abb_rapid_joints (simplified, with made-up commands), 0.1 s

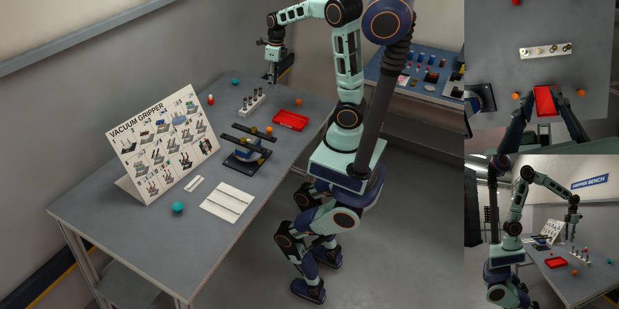R joints -8 11 -31 109 7 62 144, 423 -142 1037, 0 0 -100, 17 -99 0, 39. Torso joints 330. Base. Camera -206 1172 1857, 41 -64 -65, -84 -54 0
MoveAbsJ [-8.1,11.0,-31.4,108.8,6.7,62.1,144.4], v10, fine, tool0;
g_MoveTo 38.6;
Set_torso [330.0];
Set_base [0.0,0.0,0.0];

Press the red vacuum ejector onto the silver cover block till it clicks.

MoveAbsJ [-8.1,11.0,-31.4,108.8,6.7,62.0,144.4], v100, fine, tool0;
Set_base [5.3,-19.4,0.1];
